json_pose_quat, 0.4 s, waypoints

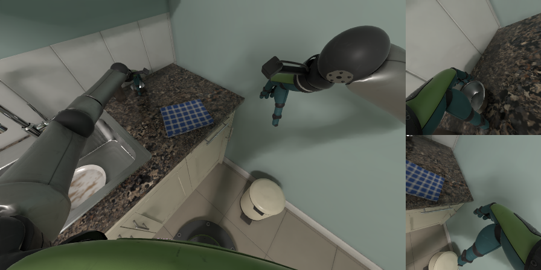R 474 -136 238, 0 0 -100, 98 17 0, 96, tips 15 -12 123, 21 106 124, 4 106 125, -13 107 122, -28 104 102. L 791 493 31, 19 7 -98, -92 -33 -21, 96, tips 15 11 123, 21 -103 125, 4 -105 125, -12 -106 122, -28 -103 103. Camera 123 11 533, 59 9 -80, 15 -99 0
{"right": {"position": [0.474, -0.136, 0.238], "rotation": [0.000, -0.643, -0.766, 0.000], "gripper": 0.096, "thumb": [0.015, -0.012, 0.123], "index": [0.021, 0.106, 0.124], "middle": [0.004, 0.106, 0.125], "ring": [-0.013, 0.107, 0.122], "little": [-0.028, 0.104, 0.102]}, "left": {"position": [0.791, 0.493, 0.031], "rotation": [0.087, -0.814, 0.571, -0.058], "gripper": 0.096, "thumb": [0.015, 0.011, 0.123], "index": [0.021, -0.103, 0.125], "middle": [0.004, -0.105, 0.125], "ring": [-0.012, -0.106, 0.122], "little": [-0.028, -0.103, 0.103]}}

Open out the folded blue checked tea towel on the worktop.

{"left": {"position": [0.791, 0.493, 0.090], "index": [0.021, -0.105, 0.125], "ring": [-0.012, -0.105, 0.122]}}
